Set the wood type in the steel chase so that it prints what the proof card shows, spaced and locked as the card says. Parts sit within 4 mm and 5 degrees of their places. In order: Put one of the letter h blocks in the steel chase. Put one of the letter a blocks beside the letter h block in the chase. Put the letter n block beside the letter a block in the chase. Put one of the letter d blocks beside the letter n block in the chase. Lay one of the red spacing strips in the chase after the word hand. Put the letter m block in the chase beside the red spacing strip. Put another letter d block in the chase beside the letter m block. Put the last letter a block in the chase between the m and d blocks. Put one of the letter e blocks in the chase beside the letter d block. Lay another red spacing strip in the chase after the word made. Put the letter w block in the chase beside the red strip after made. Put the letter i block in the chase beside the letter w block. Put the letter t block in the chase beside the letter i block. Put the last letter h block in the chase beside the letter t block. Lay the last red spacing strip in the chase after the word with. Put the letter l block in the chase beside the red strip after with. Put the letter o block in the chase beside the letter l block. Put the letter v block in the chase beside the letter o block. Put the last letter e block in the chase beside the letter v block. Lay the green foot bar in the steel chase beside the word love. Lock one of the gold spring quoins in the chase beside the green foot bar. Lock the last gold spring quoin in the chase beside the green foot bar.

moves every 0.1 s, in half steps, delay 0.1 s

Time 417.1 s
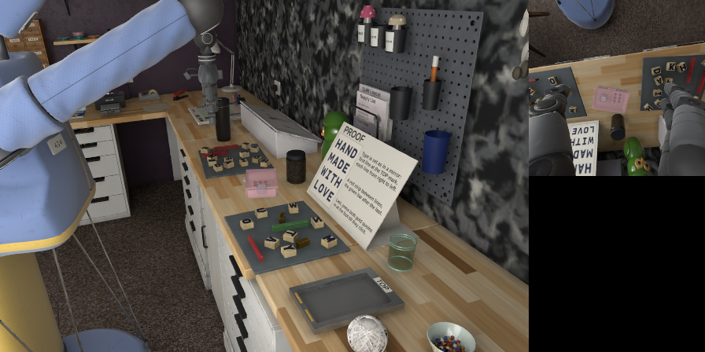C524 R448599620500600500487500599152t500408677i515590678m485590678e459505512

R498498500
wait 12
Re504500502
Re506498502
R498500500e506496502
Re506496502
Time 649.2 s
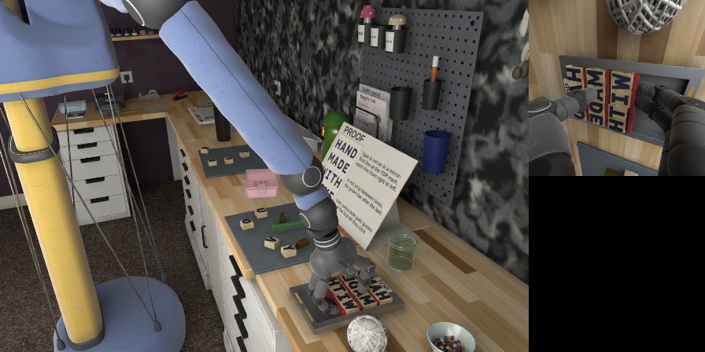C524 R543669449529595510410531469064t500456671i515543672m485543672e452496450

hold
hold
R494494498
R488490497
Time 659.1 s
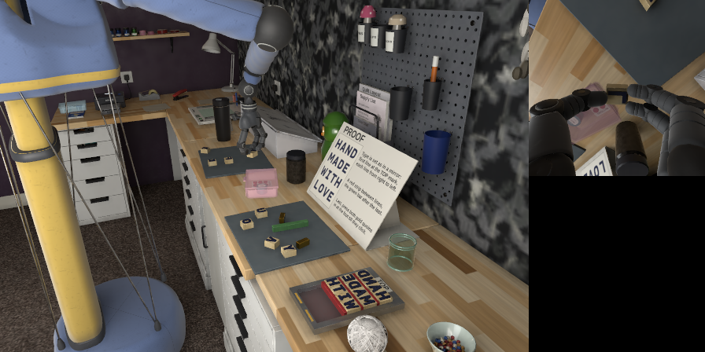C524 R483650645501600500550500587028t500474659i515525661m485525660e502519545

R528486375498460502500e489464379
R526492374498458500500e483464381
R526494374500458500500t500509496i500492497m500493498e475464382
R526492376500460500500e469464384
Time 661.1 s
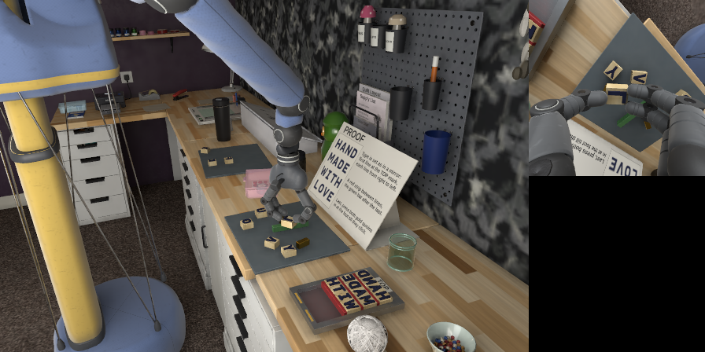C524 R512651508500600500414500551027t500474659i515525661m485525660e455490452

R525500378498460498500
R525498378498460500500
R525500378500458500500
R525504378500458498500
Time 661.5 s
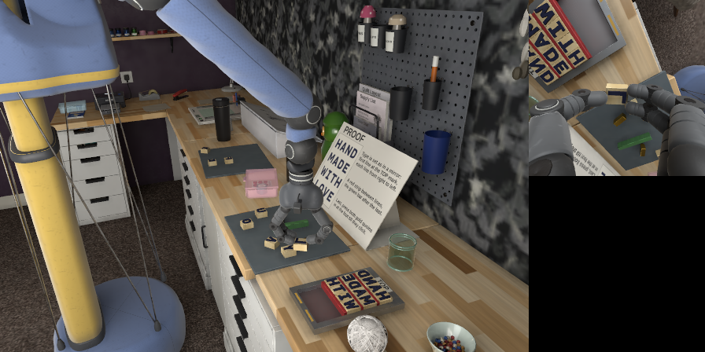C524 R520652477500600500402500518027t500474659i515525661m485525660e447488446

R525508378498460498500
R527512380498460498500e523508514
R526524396498462498500
R523536414498464498500
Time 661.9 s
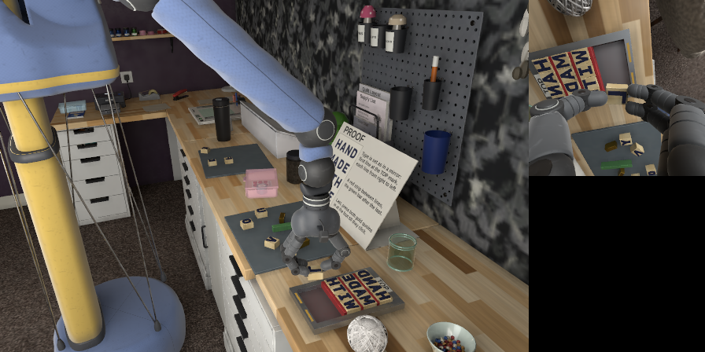C524 R525655451500600500401500487027t500474659i515525661m485525661e449489447

R508540445498472498500
R500534478498482498500
R496522494498490498500e521528518
R496508500e511522511
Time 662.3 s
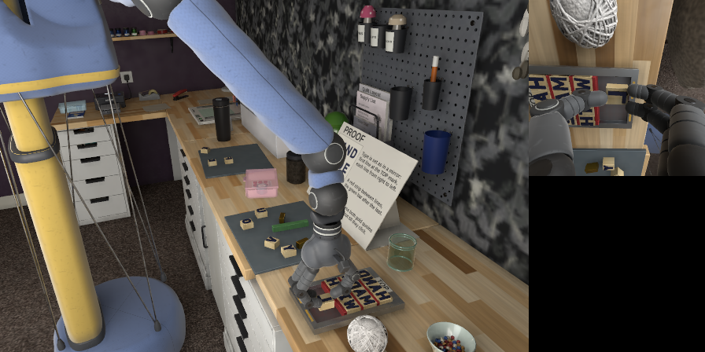C524 R528664440500600500405500468027t500474659i515525661m485525661e454494451

hold
hold
R498496502500500500500
hold
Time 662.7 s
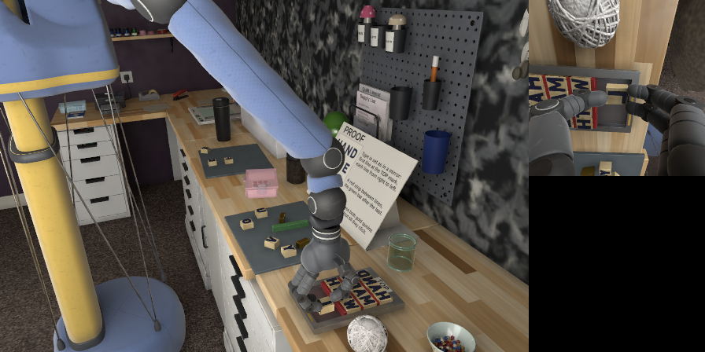C524 R528665440500600500405500468027t500474659i515525661m485525661e454494451

hold
R496496500
hold
R496494502
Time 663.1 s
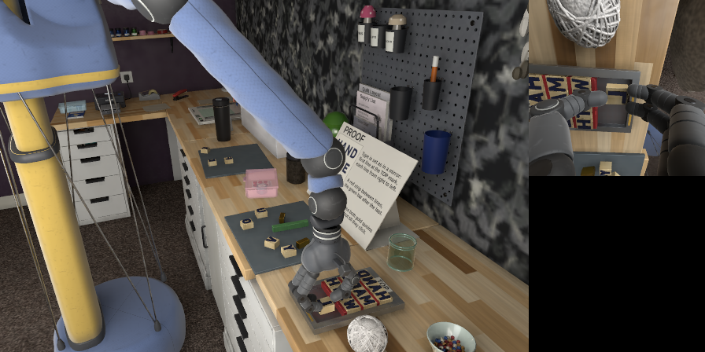C524 R528665440500600500405500468027t500474659i515525661m485525661e454494451

hold
hold
hold
R498508500
R498520500
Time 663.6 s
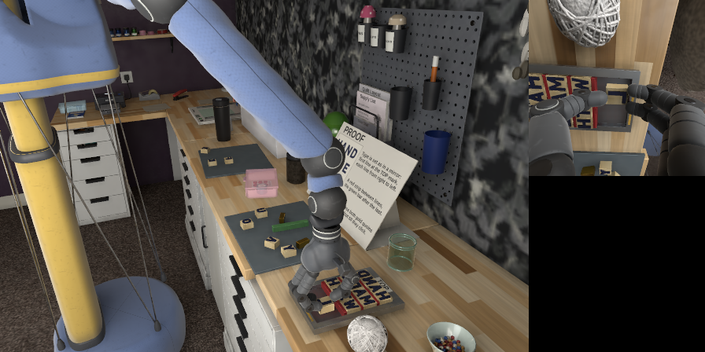C524 R528665440500600500405500468027t500474659i515525661m485525661e454495452

R498522498
R498516498
R498510494
R500504496t500507497i500494497m500495497
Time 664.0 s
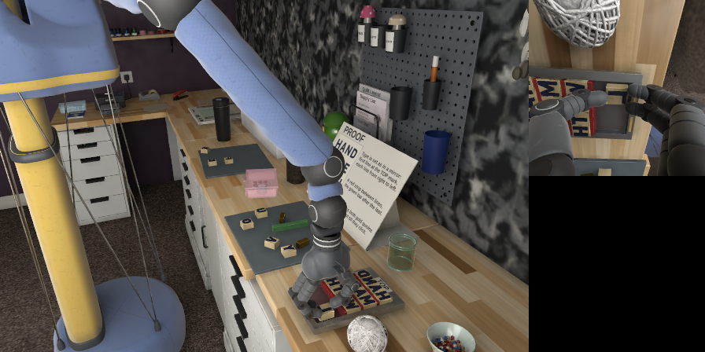C524 R528670439500600500405500468027t500474659i515525661m485525661e456497454

Rt500502499i500498499m500498499
Rt500499500i500501500m500501500
Rt500498500i500503500m500503500
Rt500496500i500504500m500504500
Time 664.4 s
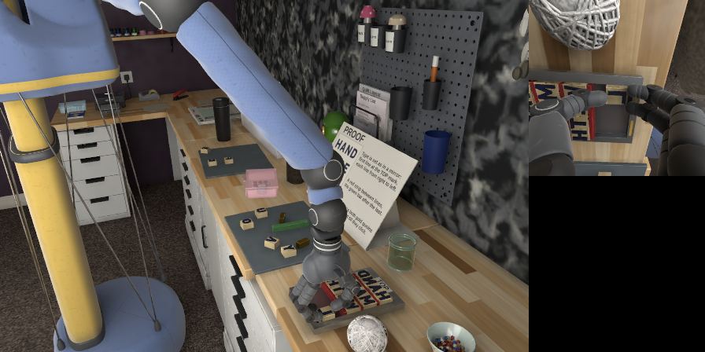C524 R528671439500600500405500468028t500474659i515525661m485525660e457498454

Rt500496500i500504500
hold
R496496500
hold
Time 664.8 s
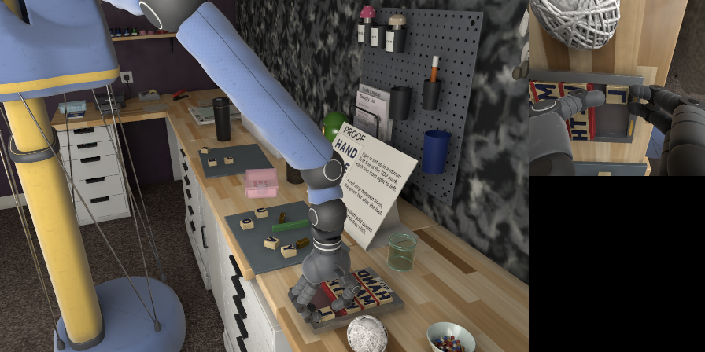C524 R528671439500600500405500468036t500470659i515529661m485528660e457498454

hold
hold
R498480502
R496464506
R490450521
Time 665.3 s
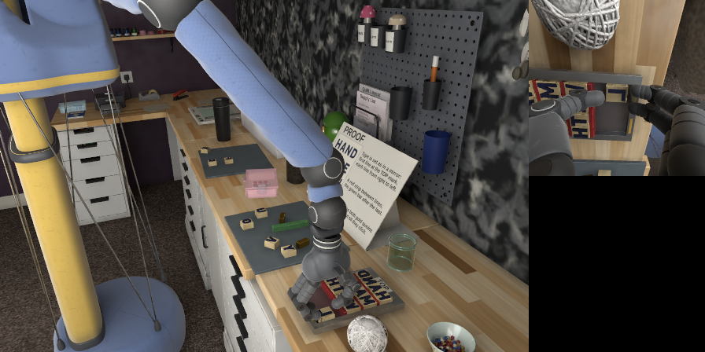C524 R528669439500600500405500468036t500470659i515529661m485529660e456497453

R477444540t500498500i500502500m500502500
R463452569
R453464594
R448478606502498502500i500501499
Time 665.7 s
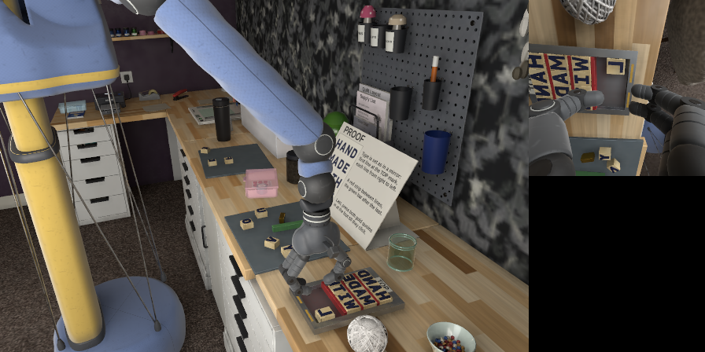C524 R521658453501600499405501468039t500468659i515531661m485530661e446489445

R448488608502496502500i500500499
R448494610
R448494608500498500500
R446494607500496500500
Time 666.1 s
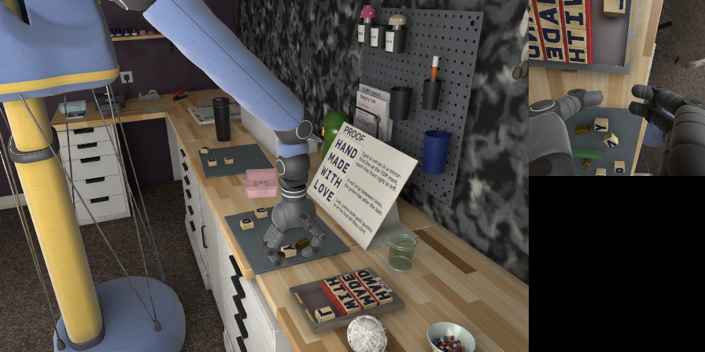C524 R511656475501600499406500466040t500468659i515531660m485530661e444488444

R446492605502496502500
R448494606
R448498608502498502500
R448500608500496500500e534512523
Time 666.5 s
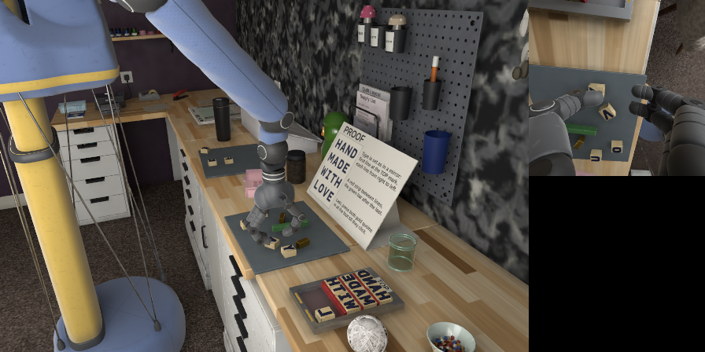C524 R499656501500600500407500463040t500468659i515531660m485530661e447490446

R446498607500496500500e538514529
R448498608e541516531
R448502604502498502500e543522537
R448508606502496502500e550526544
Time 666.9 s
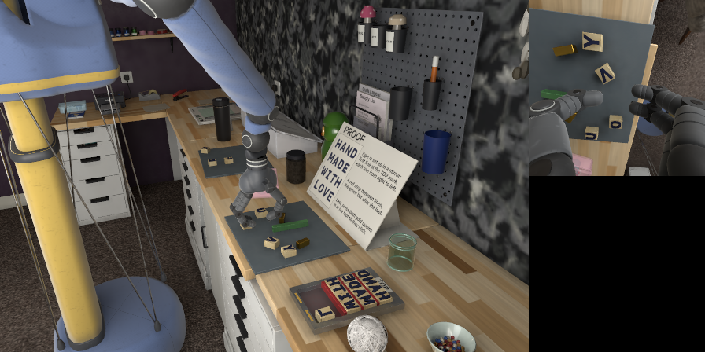C524 R489656522501600500408500462040t500468659i515531660m485530661e454492451

R450512602500496500500e552532550
R457520586e548532548
R469526563500498500500e539528543
R483526535
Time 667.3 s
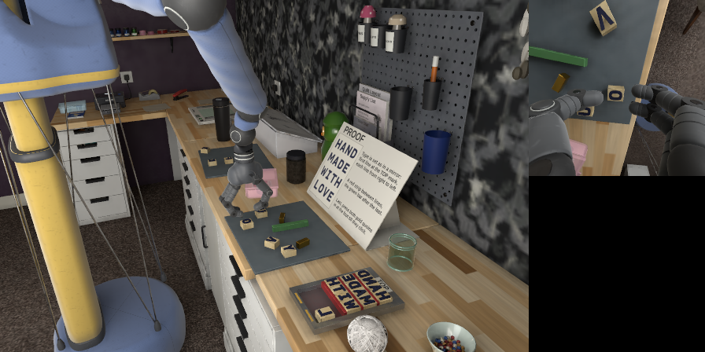C524 R479660542500600500409500460040t500468659i515531660m485531661e465499462

R491524513
R496514502
R498504502
hold
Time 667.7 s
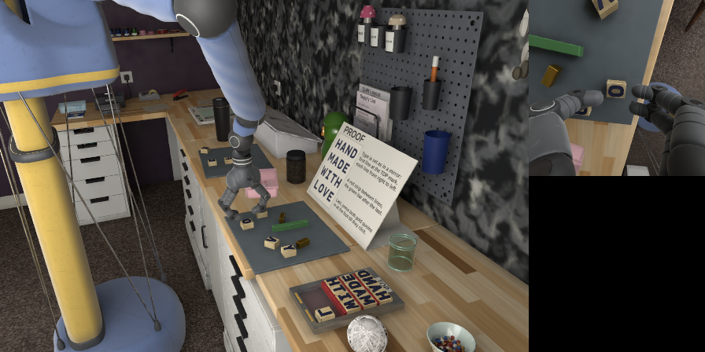C524 R478665545500600500409500459040t500468659i515531660m485531661e469503467

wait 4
R498498500
hold
hold
R498512502
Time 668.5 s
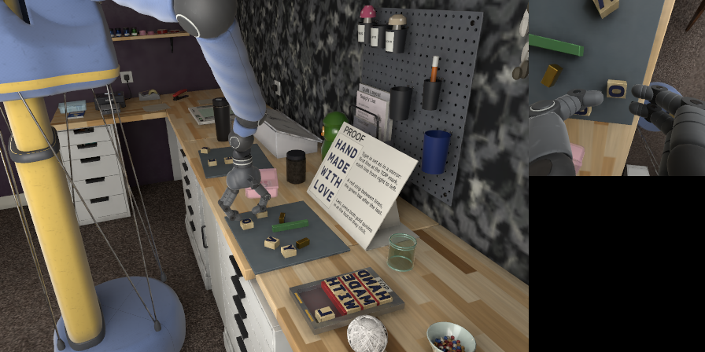C524 R478665545500600500409500459040t500468659i515531660m485531661e469503467

R498526502500502500500
R498526502
R498518500
R498508500
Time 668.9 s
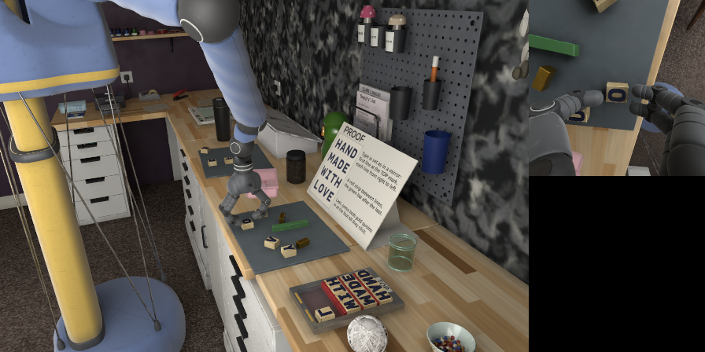C524 R478671545500600500408500460040t500468659i515531660m485531661e470505469

R498502498
R498500500
hold
hold
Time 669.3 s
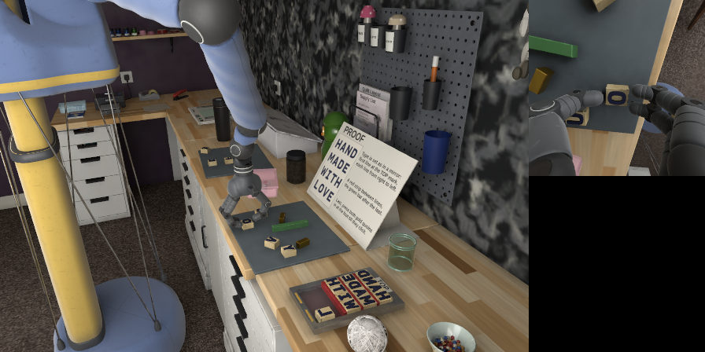C524 R479672545500600500408500460040t500468659i515531660m485531661e471506469

Rt500505500i500496500m500495500
Rt500512500i500488500m500488500
Rt500508500i500492500m500492500
Rt500501499i500499500m500499499
Rt500501497i500500498m500500497
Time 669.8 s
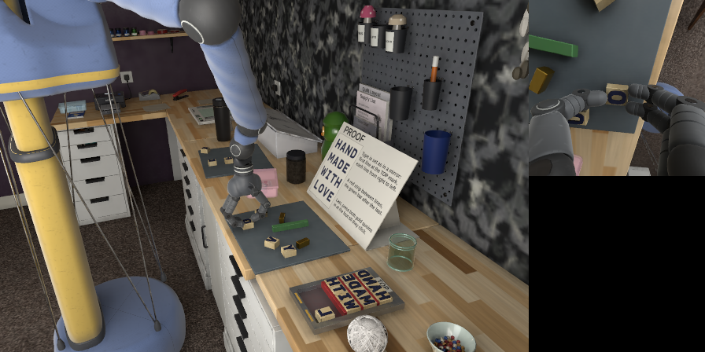C524 R479671545500600500408500460028t500473660i515525661m485524661e471506469

Rt500503497i500499498m500498498
Ri500498499
hold
Rt500503499
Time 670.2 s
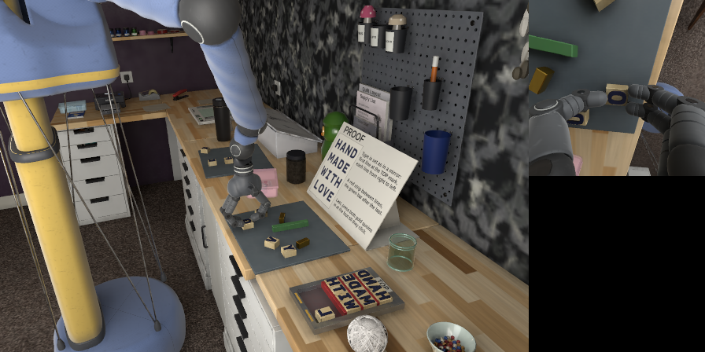C524 R479672545500600500408500460028t500474658i515525659m485525659e471506469

Rt500504499i500497500m500497500
Rt500505498i500497499
Ri500496499m500496499
Rt500506498m500495499
Rt500507497i500495498
R498496500m500494498
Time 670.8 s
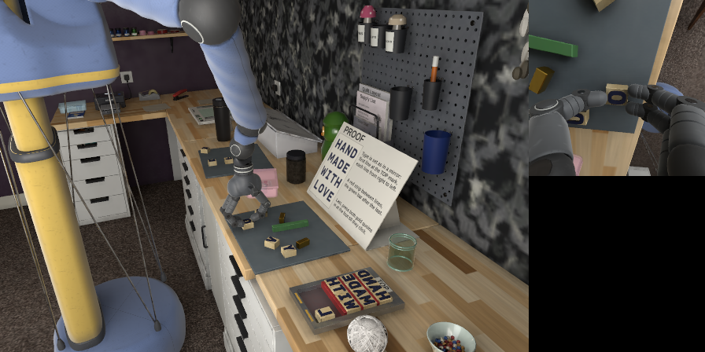C524 R479672545500600500408500460028t500474659i515525660m485524660e471506469

hold
Rt500508496i500494498m500493498
hold
R496494500
R498482502
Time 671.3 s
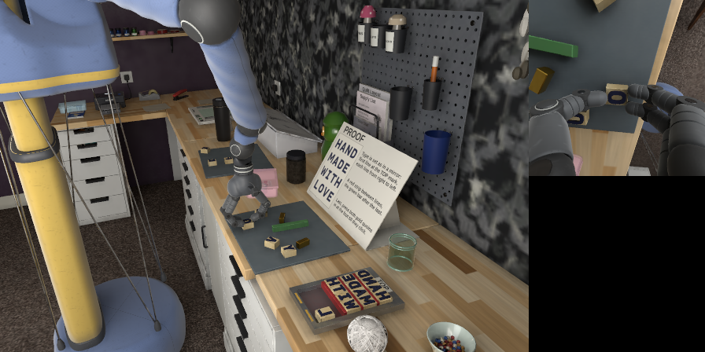C524 R479671545500600500408500460028t500474659i515525660m485524660e470506469

R500464498
R508450479
R521446456
R538456427
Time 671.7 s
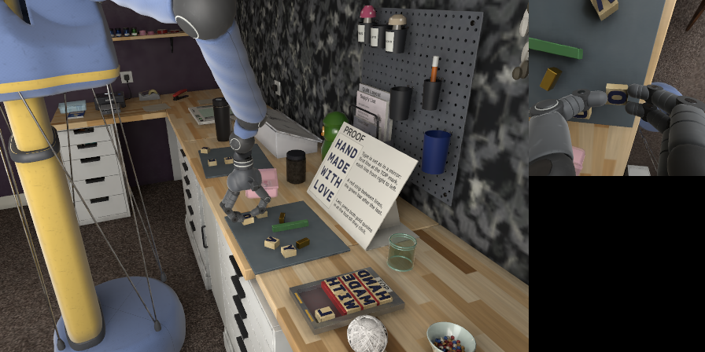C524 R480663542501600500408500460028t500474659i515525660m485524661e465500462

R551468402
R554476390500502500500
R552482392500504500500
R548488392
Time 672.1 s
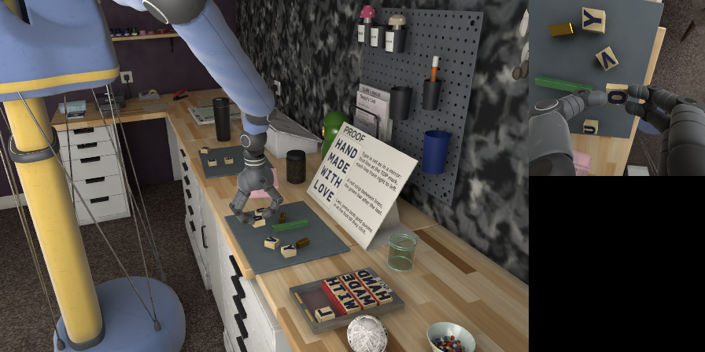C524 R490658523500600500408500461028t500474659i515525660m485524661e456494453

R546492394500502500500
R548492392500504500500
R549492388
R550494392498502498500
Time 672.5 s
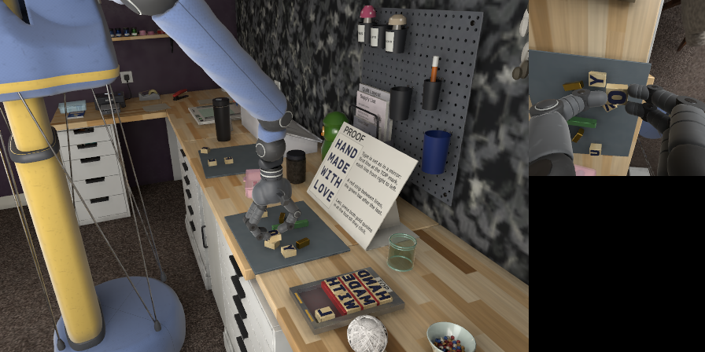C524 R502656496499600501407500463028t500474659i515525660m485524661e446489445

R550494394498504498500
R546494394
R544496392500504498500
R548500390e519504509
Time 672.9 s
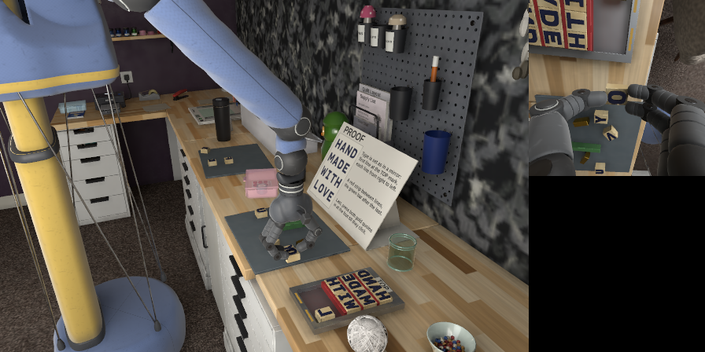C524 R513656472500600501406500465028t500474659i515525660m485524661e444488444

R550506392498502498500
R554514395498502498500
R534524425
R511528463498502498500
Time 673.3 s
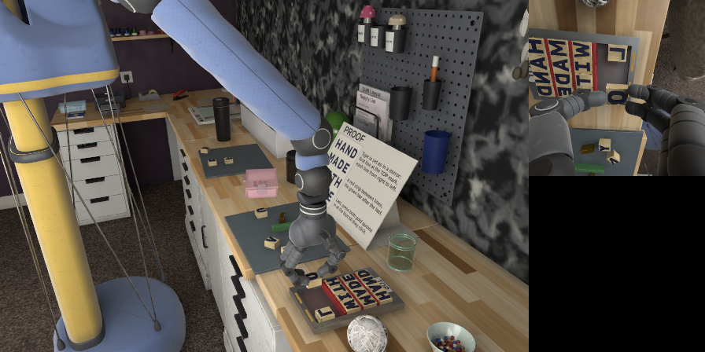C524 R524659450500600501406500467028t500474659i515525660m485524661e450491448

R501524488
R496514498
R496504502
hold
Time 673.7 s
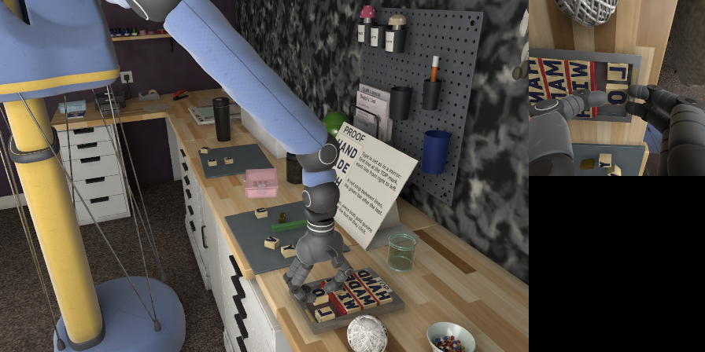C524 R525664446500600500405500467028t500474659i515525660m485524661e452493449

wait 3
R496496502
hold
hold
R496508502
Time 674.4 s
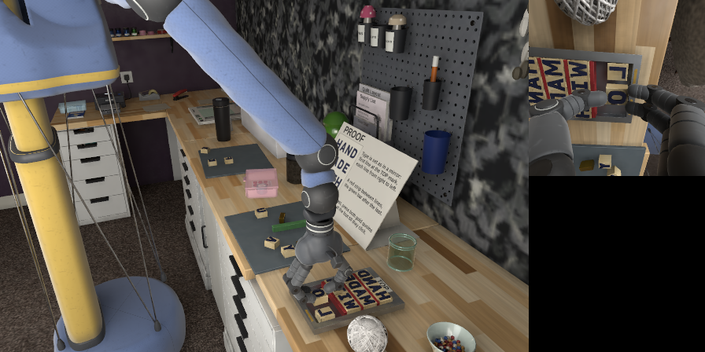C524 R525664446501600500405501467028t500474659i515525660m485524661e452493449

R496522502
R498524500
R500518494
R500510494
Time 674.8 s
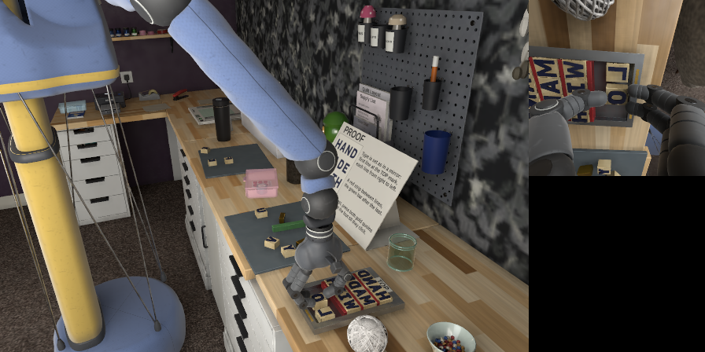C524 R525669446500600500405500468028t500474659i515525660m485524661e454496452

R498504496t500507497i500495498m500494497
Rt500502499i500498499m500498499
R498496500500502500500t500499500i500501500m500501500
Rt500498500i500502500m500502500
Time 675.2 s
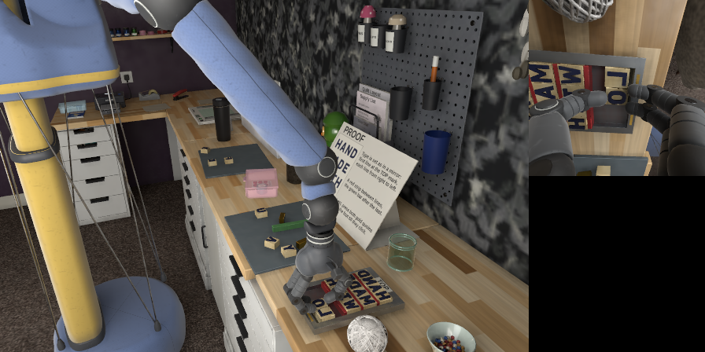C524 R525671445500600500405500468028t500474659i515525660m485524661e455497453

Rt500496500i500504500m500504500
R496496500m500504500
hold
hold
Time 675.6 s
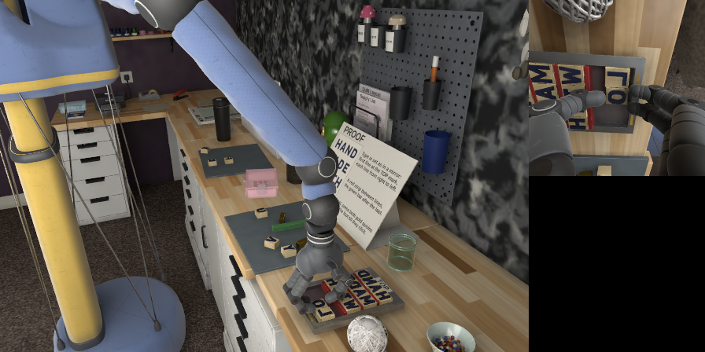C524 R525671445500600500405500468035t500470659i515528660m485528661e455497453

hold
Rm500500499
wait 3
R498488502
R498480502
R498468502
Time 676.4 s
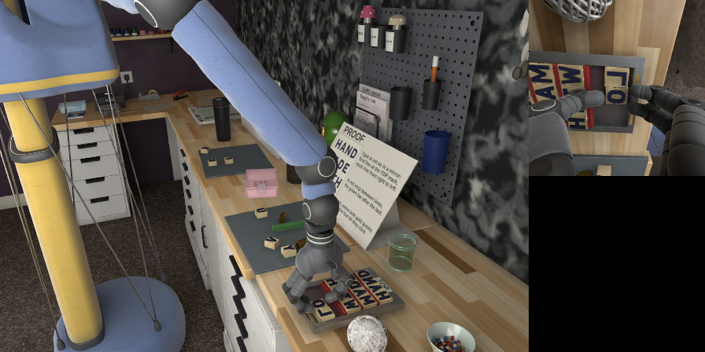C524 R525670446500600500405500468036t500470659i515529660m485528660e454496452

R496460506500502500500
R492458521500516500500
R485462535500534500500
R482472550500556500500
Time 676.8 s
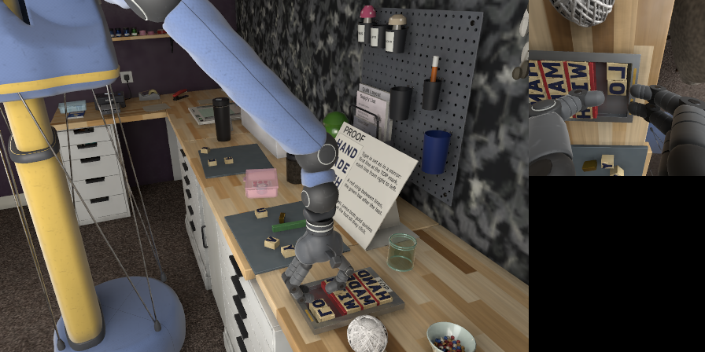C524 R525663447500600500404500473036t500470659i515529660m485529660e451493449

R478482552500574502500
R478488554500582502500
R480492552500584500500
R476496552500584500500
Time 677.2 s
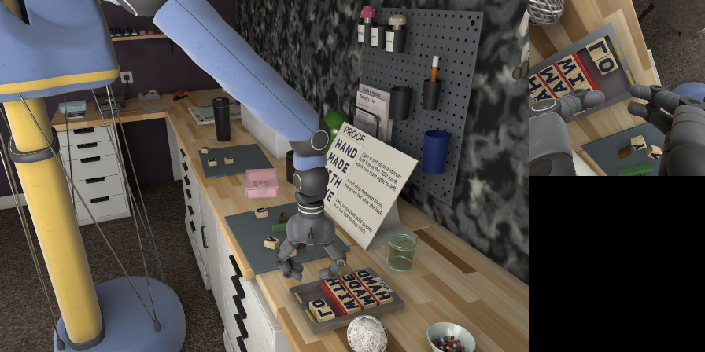C524 R521659459500600500403500525036t500470659i515529660m485529660e447490446

R474498554502586500500
R476496554502586500500
R476494552500584500500
R478494554500584500500e511502507
